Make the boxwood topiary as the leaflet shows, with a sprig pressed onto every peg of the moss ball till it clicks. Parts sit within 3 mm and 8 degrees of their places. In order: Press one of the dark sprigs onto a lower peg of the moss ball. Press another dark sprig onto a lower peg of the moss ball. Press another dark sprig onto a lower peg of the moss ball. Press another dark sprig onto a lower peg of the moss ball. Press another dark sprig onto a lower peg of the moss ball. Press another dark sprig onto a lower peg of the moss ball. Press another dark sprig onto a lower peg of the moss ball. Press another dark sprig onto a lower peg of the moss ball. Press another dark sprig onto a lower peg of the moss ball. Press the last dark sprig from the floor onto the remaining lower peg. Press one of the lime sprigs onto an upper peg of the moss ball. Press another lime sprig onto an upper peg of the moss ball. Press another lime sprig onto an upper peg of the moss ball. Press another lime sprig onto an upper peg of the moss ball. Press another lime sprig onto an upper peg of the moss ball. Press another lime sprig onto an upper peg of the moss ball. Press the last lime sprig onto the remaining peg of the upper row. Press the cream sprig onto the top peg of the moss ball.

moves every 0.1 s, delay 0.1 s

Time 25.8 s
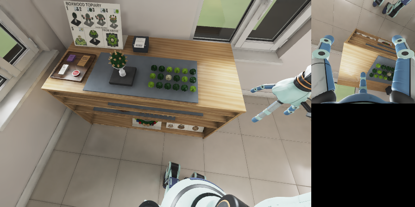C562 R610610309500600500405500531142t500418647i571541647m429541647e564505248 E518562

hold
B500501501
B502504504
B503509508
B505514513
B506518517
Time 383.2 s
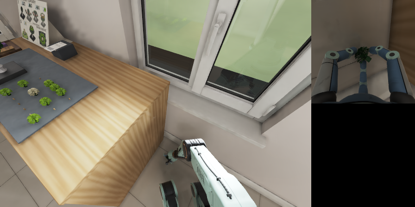C550 R527796343468593520476472593036t500474647i523512647m477514647e547654307 E488550

B434500500
B434500500
B437500500
B443500500
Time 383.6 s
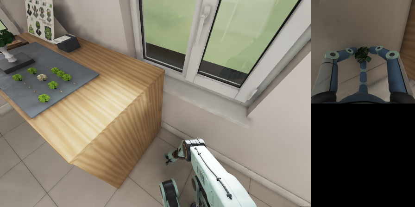C550 R527796343468593520476471593036t500474647i523512647m477514647e547654308 E488550

B449500500
B459500500
B468500500
Rm504496498 B479500500
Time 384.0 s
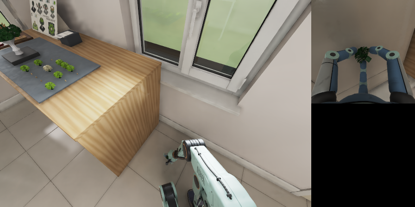C550 R527796344468593520476471593036t500474647i523512647m477514647e547654308 E488550

B490500500
hold
hold
R500500498499502500500
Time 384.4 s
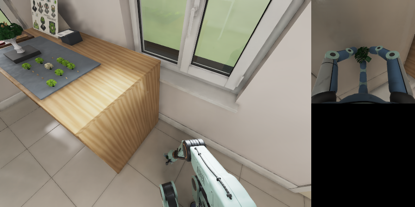C550 R527796343468593520476472593036t500474647i523512647m477514647e547654307 E488550

R500500496498505501500
R500500495497508502500
R500500494497510503500
R499500491496513503500
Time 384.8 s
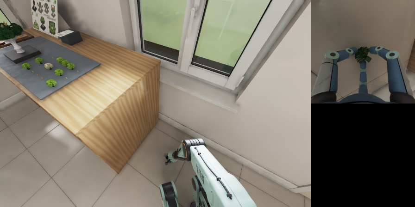C550 R527796341468593520487475596036t500474647i523512647m477514647e547653308 E488550

R499500489494515503500
R500500490494516504500
R500500489494516504500
R500500489494516504500
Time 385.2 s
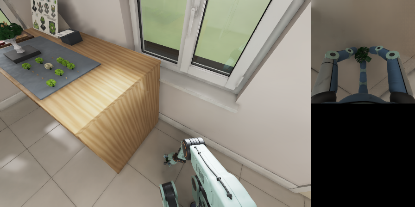C550 R527796336468593520511483598036t500474647i523512647m477513647e546652309 E488550

R499500490494516503500
R499501491494516503500
R499501491494516504500
R500501491494515504500
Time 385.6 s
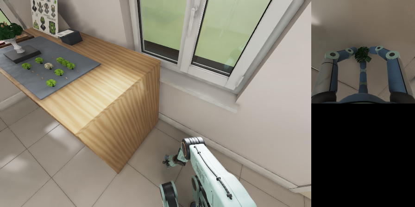C550 R526796332467593519535493593036t500474647i523512647m477513647e546652309 E488550

R500501492494516504500
R500501492494516504500
R500501492494516503500
R500501493494516503500
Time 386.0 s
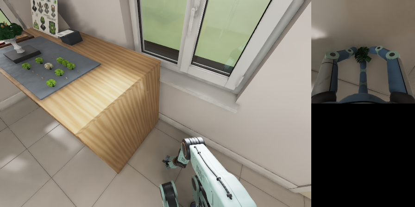C550 R527796329467593519557503582036t500474647i523512647m477513647e546652309 E488550

R499501494494516504500
R500501494494516504500
R500501494494516503500
R500502494494515503500
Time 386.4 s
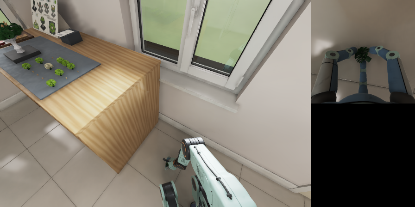C550 R526797326467592519575514565036t500474647i523512647m477513647e545652309 E488550

R500502494494515504500
R500501495495516504500
R500501495495516503500
R499502496494516503500
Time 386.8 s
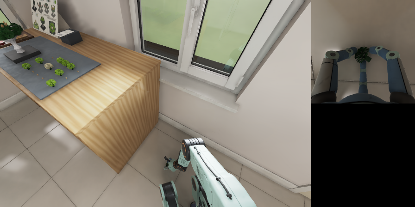C550 R526797324466592519587523544036t500474647i523512647m477513647e546653308 E488550

R499502497494516504500
R500502497494516504500
R500502497494516504500
R500503497494516504500
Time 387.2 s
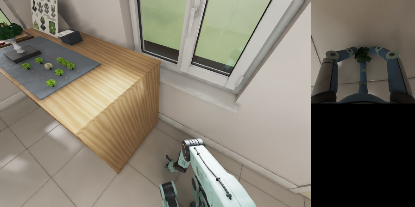C550 R526798322465592519593531520036t500474647i523512647m477513647e546654307 E488550

R500503497494516503500
R500503497494516503500
R500502498494516504500
R500502499495516504500
